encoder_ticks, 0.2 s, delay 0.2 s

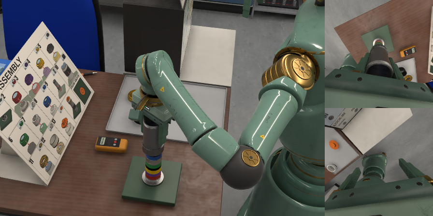R joints 125 44 -80 129 -107 123 -135, 380 -158 263, 0 0 -100, 0 -100 0, 110. L joints 136 101 -100 120 150 -141 155, 355 487 199, 0 0 -100, 98 -18 0, 51. Torso joints 193. Base. Camera -87 1172 1032, 39 -63 -67, -84 -54 3
3465,2552,1138,3515,833,3446,515,110,3592,3196,906,3412,3755,440,3813,51,193,0,0,2048

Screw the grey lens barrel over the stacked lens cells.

3465,2552,1137,3515,832,3445,515,110,3536,3202,939,3419,3717,487,3775,45,193,0,0,2048
